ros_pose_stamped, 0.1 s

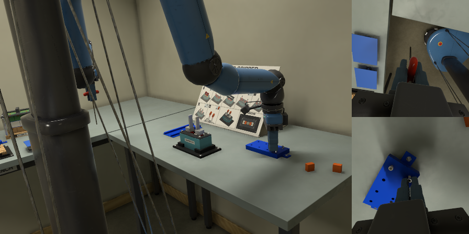R 476 -258 837, 0 0 -100, -83 -56 0, 7. L 253 469 1004, 0 0 -100, -16 -99 0, 16. Base. Camera -410 -699 1238, 68 68 -27, 68 -72 -10
right_pose: {position: {x: 0.4765, y: -0.2579, z: 0.8370}, orientation: {x: -0.884, y: 0.467, z: 0.000, w: 0.000}}
right_gripper: {position: 0.0072}
left_pose: {position: {x: 0.2528, y: 0.4689, z: 1.0041}, orientation: {x: 0.997, y: -0.078, z: -0.001, w: 0.001}}
left_gripper: {position: 0.0156}
base: {forward: 0.0000, left: 0.0000, turn_left: 0.000}

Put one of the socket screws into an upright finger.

right_pose: {position: {x: 0.4766, y: -0.2578, z: 0.8437}, orientation: {x: -0.884, y: 0.467, z: -0.001, w: 0.001}}
right_gripper: {position: 0.0000}
left_pose: {position: {x: 0.2527, y: 0.4690, z: 1.0042}, orientation: {x: 0.997, y: -0.078, z: -0.001, w: 0.001}}
left_gripper: {position: 0.0087}
base: {forward: 0.0000, left: 0.0000, turn_left: 0.001}
